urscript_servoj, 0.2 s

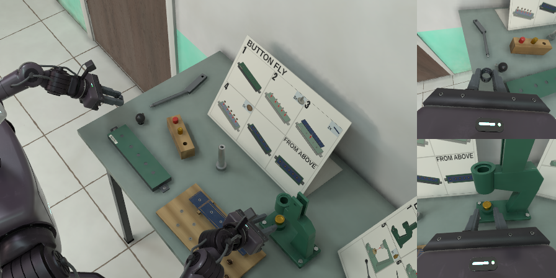R joints 15 41 -32 103 -11 -39 -128, 631 -193 78, 84 15 -52, 18 -98 0, 31. L joints -38 39 35 120 -45 -18 -127, 447 403 76, 77 -14 -63, -17 -99 0, 26. Torso joints 712. Base. Camera 165 -725 1388, 28 52 -80, 88 -47 0
servoj([0.2674, 0.7146, -0.5503, 1.7938, -0.1934, -0.6823, -2.2332]) # right
rq_move(182) # right
servoj([-0.6608, 0.6727, 0.6120, 2.0878, -0.7795, -0.3155, -2.2223]) # left
rq_move(194) # left
set_torso([0.712])
set_base([0.000, 0.000, 0.0000])

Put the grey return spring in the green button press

servoj([0.2661, 0.7165, -0.5492, 1.7967, -0.1939, -0.6829, -2.2319]) # right
rq_move(255) # left
set_base([0.000, 0.000, -0.0001])
